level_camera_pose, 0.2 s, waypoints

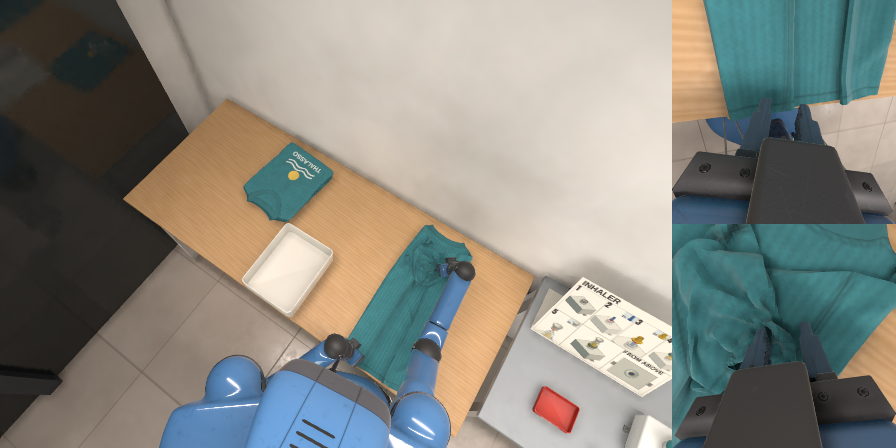R 439 1557 516, -5 93 37, 99 0 14, 36. L 70 1505 168, 34 94 -1, 67 -25 -70, 30. Base. Camera 2388, 0 91 42, 100 0 0
R610889379495593537599500514036 L517876292534594499567475430030 B500500500

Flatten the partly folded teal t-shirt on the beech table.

R610889379495593537599500513000 L517876292533594499567476430030
